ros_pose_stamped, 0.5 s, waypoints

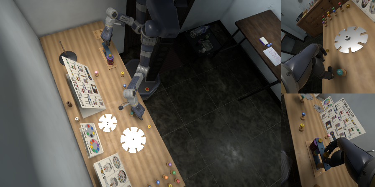R 359 56 182, 0 0 -100, 41 91 0, 16, tips 15 30 125, 25 61 126, 6 61 125, -10 43 56, -22 42 51. L 153 651 111, 0 0 -100, 64 -77 0, 28, tips 16 -17 107, 16 -77 108, 6 -43 74, -10 -40 66, -21 -39 59. Base. Camera 304 948 1393, -14 -34 -93, -99 6 13
right_pose: {position: {x: 0.3586, y: 0.0559, z: 0.1818}, orientation: {x: -0.208, y: -0.978, z: 0.000, w: 0.000}}
right_gripper: {position: 0.0161}
right_thumb: {thumb_x: 0.0145, thumb_y: 0.0300, thumb_z: 0.1246}
right_index: {index_x: 0.0251, index_y: 0.0614, index_z: 0.1264}
right_middle: {middle_x: 0.0063, middle_y: 0.0608, middle_z: 0.1248}
right_ring: {ring_x: -0.0102, ring_y: 0.0429, ring_z: 0.0558}
right_little: {little_x: -0.0219, little_y: 0.0418, little_z: 0.0510}
left_pose: {position: {x: 0.1529, y: 0.6510, z: 0.1106}, orientation: {x: -0.940, y: -0.343, z: 0.000, w: 0.002}}
left_gripper: {position: 0.0285}
left_thumb: {thumb_x: 0.0159, thumb_y: -0.0167, thumb_z: 0.1070}
left_index: {index_x: 0.0159, index_y: -0.0771, index_z: 0.1078}
left_middle: {middle_x: 0.0065, middle_y: -0.0433, middle_z: 0.0737}
left_ring: {ring_x: -0.0098, ring_y: -0.0399, ring_z: 0.0658}
left_little: {little_x: -0.0210, little_y: -0.0393, little_z: 0.0595}
base: {forward: 0.0000, left: 0.0000, turn_left: 0.000}

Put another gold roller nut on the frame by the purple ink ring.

right_pose: {position: {x: 0.3603, y: 0.0725, z: 0.1812}, orientation: {x: -0.020, y: -1.000, z: 0.002, w: 0.000}}
right_gripper: {position: 0.0014}
right_thumb: {thumb_x: 0.0169, thumb_y: 0.0436, thumb_z: 0.1207}
right_index: {index_x: 0.0228, index_y: 0.0519, index_z: 0.1234}
right_middle: {middle_x: 0.0062, middle_y: 0.0569, middle_z: 0.1231}
right_ring: {ring_x: -0.0103, ring_y: 0.0430, ring_z: 0.0556}
right_little: {little_x: -0.0213, little_y: 0.0410, little_z: 0.0512}
left_pose: {position: {x: 0.1528, y: 0.6508, z: 0.1107}, orientation: {x: -0.940, y: -0.343, z: 0.000, w: 0.002}}
left_gripper: {position: 0.0284}
left_thumb: {thumb_x: 0.0159, thumb_y: -0.0168, thumb_z: 0.1070}
left_index: {index_x: 0.0159, index_y: -0.0771, index_z: 0.1070}
left_middle: {middle_x: 0.0065, middle_y: -0.0433, middle_z: 0.0738}
left_ring: {ring_x: -0.0098, ring_y: -0.0399, ring_z: 0.0657}
left_little: {little_x: -0.0209, little_y: -0.0385, little_z: 0.0599}
